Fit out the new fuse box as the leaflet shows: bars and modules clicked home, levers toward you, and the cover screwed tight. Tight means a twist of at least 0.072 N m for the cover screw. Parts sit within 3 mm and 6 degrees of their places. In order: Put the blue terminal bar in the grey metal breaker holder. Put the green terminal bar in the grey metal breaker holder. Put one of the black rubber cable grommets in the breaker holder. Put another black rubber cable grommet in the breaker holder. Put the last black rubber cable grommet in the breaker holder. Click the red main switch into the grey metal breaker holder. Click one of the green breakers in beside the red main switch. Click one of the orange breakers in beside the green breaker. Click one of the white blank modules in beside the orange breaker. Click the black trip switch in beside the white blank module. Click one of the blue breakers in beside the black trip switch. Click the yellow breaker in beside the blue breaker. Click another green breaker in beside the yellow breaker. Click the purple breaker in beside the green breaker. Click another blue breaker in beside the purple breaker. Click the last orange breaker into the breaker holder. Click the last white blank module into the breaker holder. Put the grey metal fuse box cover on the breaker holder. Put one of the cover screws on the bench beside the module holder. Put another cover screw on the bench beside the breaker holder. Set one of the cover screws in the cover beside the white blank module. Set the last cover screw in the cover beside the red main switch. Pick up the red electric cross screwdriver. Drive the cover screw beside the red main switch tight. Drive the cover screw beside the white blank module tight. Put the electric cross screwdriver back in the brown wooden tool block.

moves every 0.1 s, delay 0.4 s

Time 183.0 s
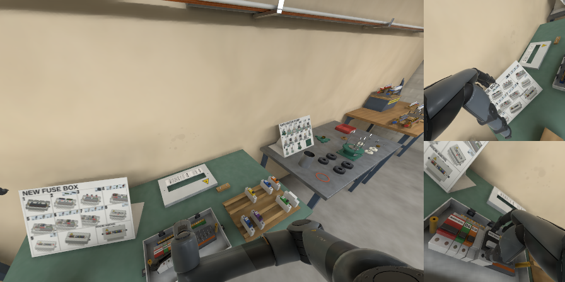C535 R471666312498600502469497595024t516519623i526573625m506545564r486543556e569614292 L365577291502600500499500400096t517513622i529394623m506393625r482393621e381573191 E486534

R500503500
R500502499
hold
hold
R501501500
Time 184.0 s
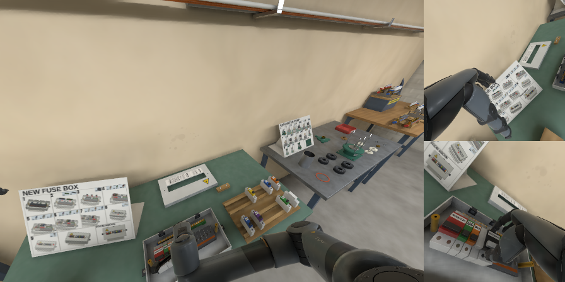C535 R471669312498600502469497595024t516519623i526573625m506545564r486543556e569615292 L365577291502600500499500400096t517513622i529394623m506393625r482393621e381573191 E486534

R501506500
R502507500
R502507500
R502508500
R502509500
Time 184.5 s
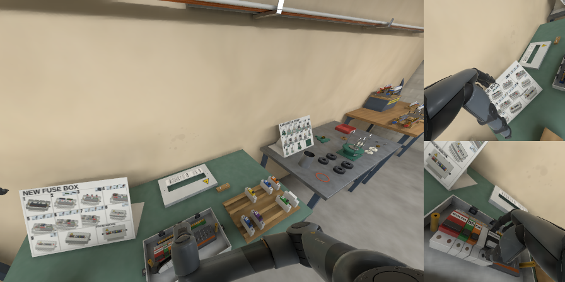C534 R471670312497600502469497595023t516519623i526573625m506545564r486543556e568615292 L365577291502600500499500400096t517513622i529394623m506393625r482393621e380573191 E486534

hold
Rt503526494
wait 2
R502507500t503520496i499479495
R502505500t503516497i499484496m500500499
R502503500t502513498i499487497
R501501500t502510499i499489498e499498503
R501500499t502509499i499490498
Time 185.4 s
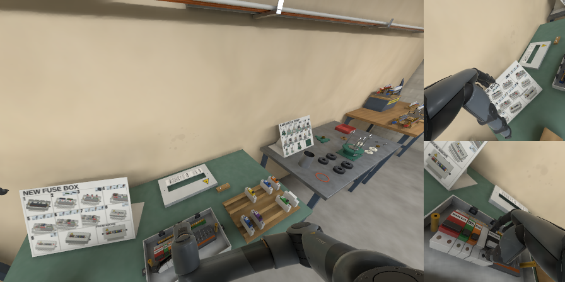C534 R471670313497600502470497595023t516519623i526573625m506545564r486543556e568615292 L365577291502600500499500400096t517513622i529394623m506393625r482393621e380573192 E486534

R501498499t502508500i499491499
R501497499i499492499
R501496500t501506500m500500501r500500501
R501496500t501506499
R500495500t501505499i499492499m500500502r500499502
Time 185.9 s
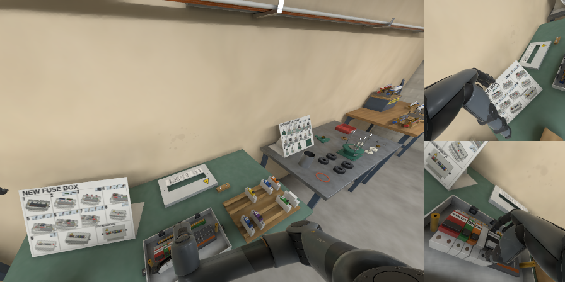C535 R471669312498600502469497595025t516518623i526574625m506545563r486543556e569615292 L365577291502600500499500400096t517513622i529394623m506393625r482393621e381573191 E486534

hold
hold
Rm500499501r500500501
hold
Rt500504499i499495499m500500501
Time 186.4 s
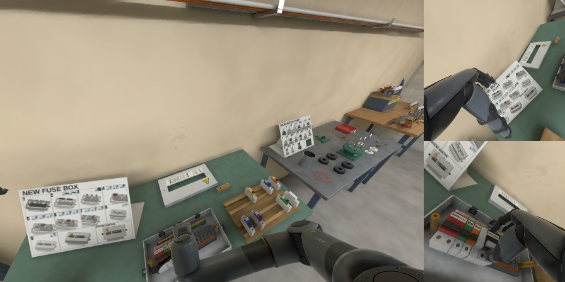C535 R471668312498600502469497595025t516518624i526574625m506545565r487542558e569614292 L365577291502600500499500400096t517513622i529394623m506393625r482393621e381573191 E486534

Rt500501500i500498500m500501500
R501496499t500499500i500501500m500501499r500500499
R501492499i500501500
R503488500t500498500i500502500
R511484503t500496500i500505500m500499502r500499502
R520482507499499500500t501493500i501507500m500499505r500499505
R533486510t501495500m500499507r500499505e534485502
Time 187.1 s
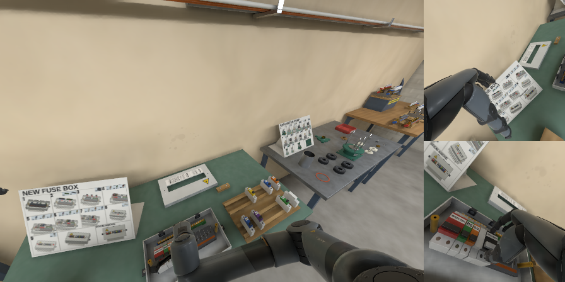C535 R471666312498600502469497595027t516517624i526575626m506545565r487542558e569614292 L365577291502600500499500400096t517513622i529394623m506393625r482393621e380573191 E486534

R543493513499500500500m500500507r500499505e542480499
R547497514t500499500m500500505r500499504e545478495
R548499514i500500499e544475491
R547500513r500500502e543473489
R547500514m500500501e540469487
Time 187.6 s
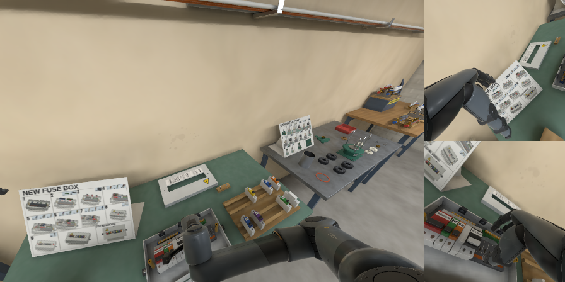C535 R485659316497600501469498595036t517511624i527582626m506544572r487541563e583608293 L365577291502600500499500400096t517513622i529394623m506393625r482393621e381573191 E486534

R548500514e538467486
R549500514e535464485
R548500513e530463485
R547500514
R546501514
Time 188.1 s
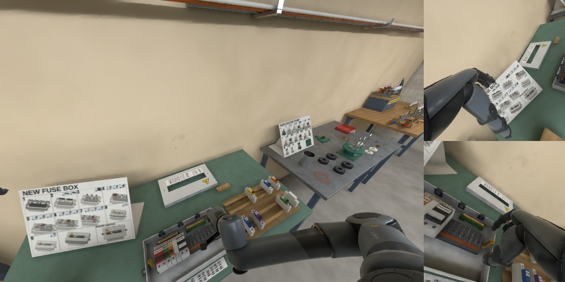C534 R510659324497600501469498595036t517510624i527582625m506544575r487540566e605593287 L365577291502600500499500400096t517513622i529394623m506393625r482393621e381573191 E486534

R546503513
R540506512
R533511509
R522514505
R512515503
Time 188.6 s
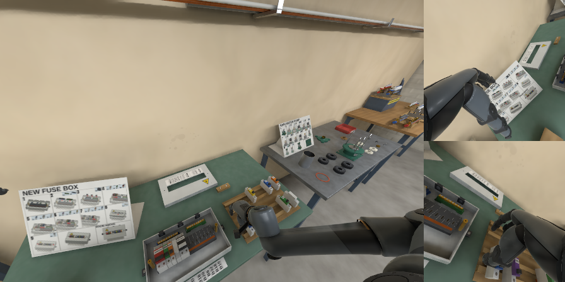C535 R535659331497600501469498595036t517510624i527582625m506544575r487540566e618573279 L365577291502600500499500400096t517513622i529394623m506393625r482393621e380573191 E486534

R505514502500500500500
R501514500
R499511499
R500508500
R500505500
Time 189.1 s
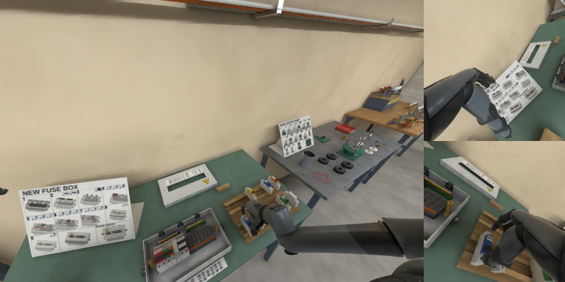C535 R546666334497600501469498595036t517510624i527582625m506544575r487540566e620571275 L365577291502600500499500400096t517513622i529394623m506393625r482393621e380573191 E486534

hold
hold
Rt500502500i500497500
Rt500504500i500495500
hold
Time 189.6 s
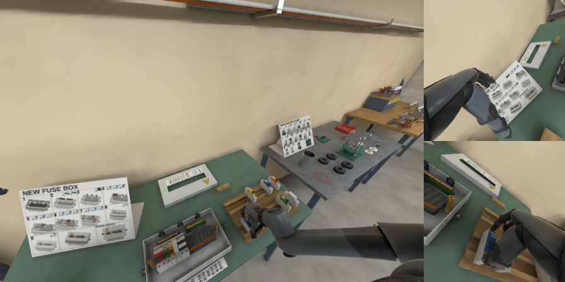C534 R546670334497600501469498595036t517510624i527582625m506544575r487540566e619574275 L365577291502600500499500400096t517513622i529394623m506393625r482393621e380573191 E486534

Rt500504500i499495500
Ri500495500
Rt500503500
Rt500504500i500499500
Rt500504500i500501500
Rt500505500
Rt500505500
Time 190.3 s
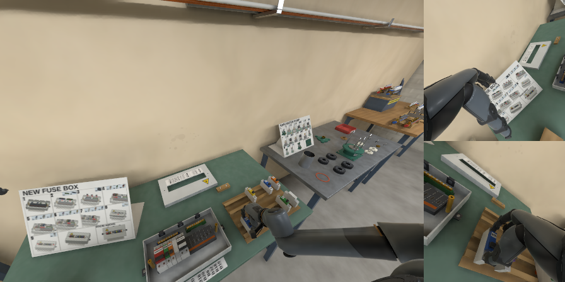C534 R546670334497600501469498595029t517514624i526576625m506544575r487540566e619574275 L365577291502600500499500400096t517513622i529394623m506393625r482393621e380573191 E486534

Rt500505500
Ri500496500
Rt501511498i499488498m500500497r500500498
Rt502519496i499480496r500500497
Rt502520495i498480495m500500497
Rt502522495i498479495m500500497r500500497
R500499500t503521495m500500497r500500497
R500495500m500500497
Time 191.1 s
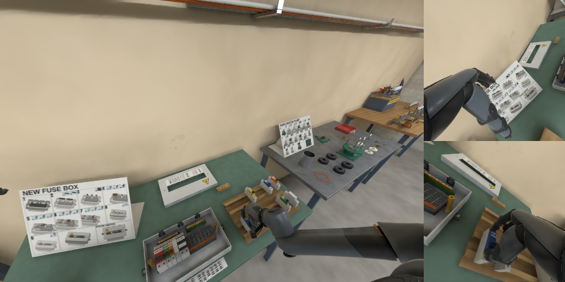C534 R546670334497600501469498595024t516519624i526575625m506544573r487540565e619574275 L365577291502600500499500400096t517513622i529394623m506393625r482393621e381573191 E486534

R500488500m500500497r500500497e502487503
R500476501
R498467501m500500497r500501497
R492465500
R483470498t505521496m500500497r500501498
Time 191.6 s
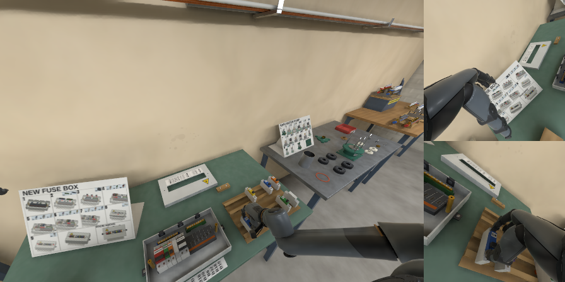C535 R546669334497600501469498595023t515520623i526574625m506544569r487540561e620572276 L365577291502600500499500400096t517513622i529394623m506393625r482393621e380573191 E486534

R469482495
R457494492
R451499491t505521495m500501499r500501499
R450499489e478540521
R450500488e473539522
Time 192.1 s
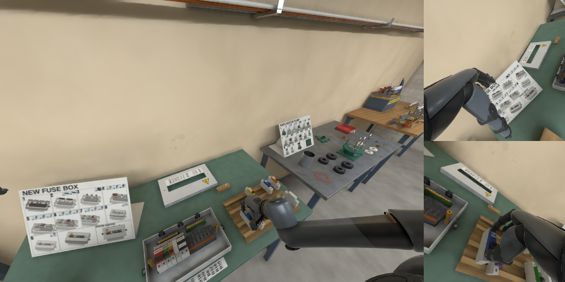C534 R541653334497600501469498595023t515520623i526574625m506544565r487542557e620565278 L365576291502600500499500400096t517513622i529394623m506393625r482393621e380573192 E486534

R450502488e468540521
R452508488e464540517
R453511487e462537514
R454513487e460534511
R455513487e460530509
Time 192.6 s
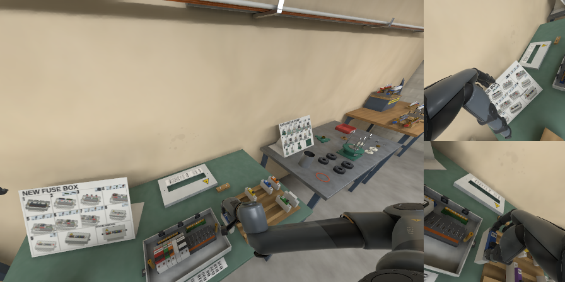C535 R515653328497600501469498595023t516520624i526574625m506545563r486543556e607587289 L365577291502600500499500400096t517513622i529394623m506393625r482393621e380573191 E486534

R459513486e462525506
R463512485e465521503
R472510488e472516501
R481509491e481511499
R489507494e489506499
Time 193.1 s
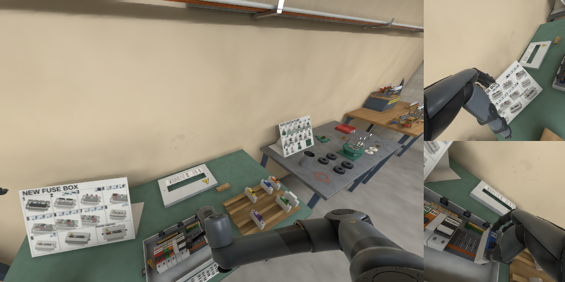C535 R490659321498600501469498595023t516520624i526574625m506545563r486543556e586605294 L365577291502600500499500400096t517513622i529394623m506393625r482393621e380573191 E486534

R494505497
hold
hold
hold
R500501499500501501500
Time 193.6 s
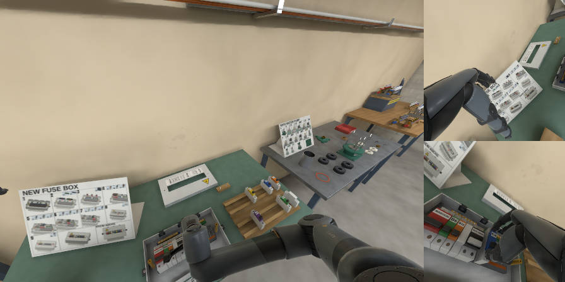C535 R478664316498600501469498595023t516520624i526574625m506545563r486543556e576610294 L365577291502600500499500400096t517513622i529394623m506393625r482393621e381573191 E486534

R499502498
R499503498500501501500
R500503498500501501500
R500504499
R500504500
R501504500
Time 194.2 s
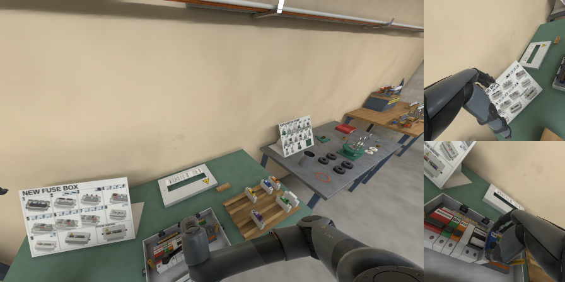C535 R478665315497600501470498595023t516520624i526574625m506545563r486543556e575611294 L365577291502600500499500400096t517513622i529394623m506393625r482393621e380573191 E486534

R501503499
hold
hold
R500500500
hold
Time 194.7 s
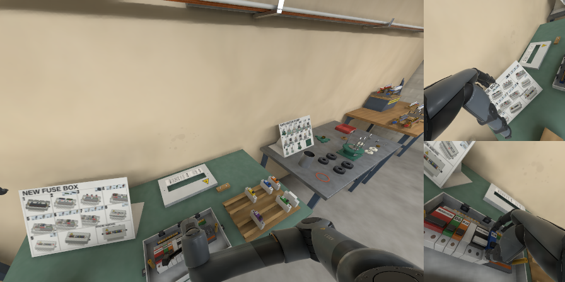C535 R478668315496600501470498595023t516520624i526575625m506545563r486543556e576612293 L365577291502600500499500400096t517513622i529394623m506393625r482393621e381573191 E486534

hold
R500501500
R500503500
R501504500
R501503500
R500503500
R501504500
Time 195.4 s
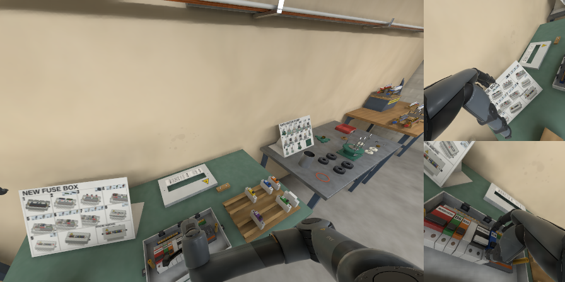C535 R478669315496600501470498595023t516520624i526575625m506545563r486543556e575612293 L365577291502600500499500400096t517513622i529394623m506393625r482393621e380573191 E486534

R501505500
R501506500
R502507500
R502508500
hold
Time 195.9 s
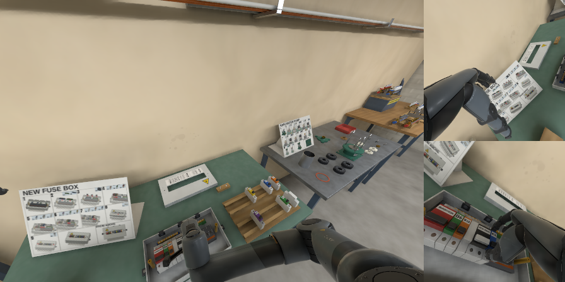C534 R478670315496600501470498595023t516520623i526575625m506545563r486543556e575612293 L365577291502600500499500400096t517513622i529394623m506393625r482393621e381573192 E486534

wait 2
R502507500t505516497i498482496
R502505500t505513498i499486497
R502504500t505510499i499488498
R502503500t504509499i499489498
R501501499t504508499i499491498
R501500499t503507499
